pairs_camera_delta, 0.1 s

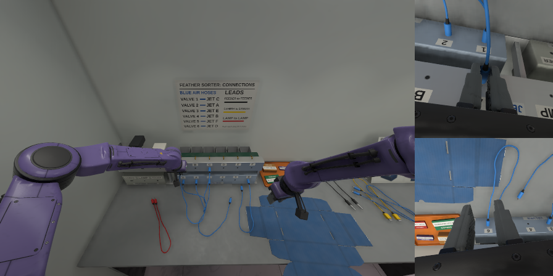R 275 249 563, -3 67 74, -98 11 -15, 30. L -149 187 756, 0 49 87, -100 0 0, 13. Base. Head 0 38. Camera 786, 0 -79 -62

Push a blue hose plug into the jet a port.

R: position x=+0 y=+0 z=+0 | L: position x=+0 y=-2 z=+1 grip=-12 | base forward=+0 left=+0 turn_left=+0.0 | head pan=-0.1 tilt=+0.0
